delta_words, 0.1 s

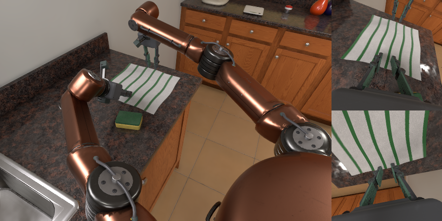R -40 554 925, 7 98 16, -92 0 40, 30. L -148 554 681, 26 66 70, 94 0 -35, 30. Camera 1511, 4 69 72, 100 -5 0

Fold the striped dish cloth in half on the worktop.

R left 1 down 21 tipaway 0 L left 1 down 21 tipaway 0
